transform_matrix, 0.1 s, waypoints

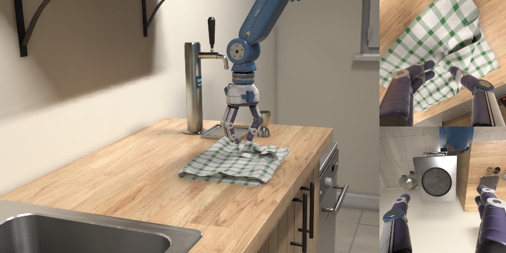R 533 -233 1334, 0 0 -100, 0 100 0, 126, tips 0 -75 146, 12 74 147, -12 74 147. L 526 381 970, 2 2 -100, -64 -76 -3, 29, tips 0 23 145, 12 -23 146, -12 -23 146. Camera 76 1709 1340, 40 -88 -23, -91 -41 -4
right matrix: -1.000 -0.003 -0.003 0.533 -0.003 1.000 0.000 -0.233 0.003 0.000 -1.000 1.334; gripper: 0.126; thumb: 0.000 -0.075 0.146; index: 0.012 0.074 0.147; middle: -0.012 0.074 0.147
left matrix: 0.764 -0.645 0.022 0.526 -0.645 -0.764 0.018 0.381 0.005 -0.028 -1.000 0.970; gripper: 0.029; thumb: 0.000 0.023 0.145; index: 0.012 -0.023 0.146; middle: -0.012 -0.023 0.146

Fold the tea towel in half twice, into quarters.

right matrix: -1.000 -0.002 -0.001 0.533 -0.002 1.000 0.000 -0.234 0.001 0.000 -1.000 1.334
left matrix: 0.794 -0.607 0.034 0.531 -0.608 -0.793 0.037 0.387 0.005 -0.050 -0.999 0.962; gripper: 0.018; thumb: 0.000 0.014 0.142; index: 0.012 -0.017 0.144; middle: -0.012 -0.017 0.144
